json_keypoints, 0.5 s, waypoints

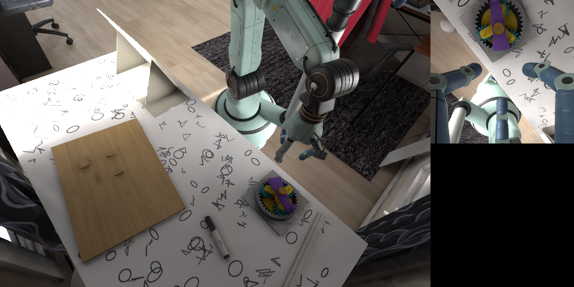R 226 267 219, 0 1 -100, 23 -97 -1, 62, tips 0 -39 147, 34 19 147, -34 19 147. Base. Camera 686 252 753, -54 -26 -80, -54 84 9
{"arm": {"points": [225.9, 265.7, 339.3, 217.2, 306.3, 219.6, 235.7, 226.8, 219.1], "thumb": [0.0, -38.9, 146.7], "index": [33.8, 19.1, 146.8], "middle": [-33.7, 19.2, 146.9]}, "base": [0.0, 0.0, 0.000]}

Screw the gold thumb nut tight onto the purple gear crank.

{"arm": {"points": [217.0, 255.6, 359.1, 207.7, 296.6, 239.2, 226.5, 215.4, 239.0], "thumb": [0.0, -40.7, 146.7], "index": [34.8, 20.6, 146.8], "middle": [-34.7, 20.6, 146.9]}, "base": [0.4, 0.2, 0.000]}
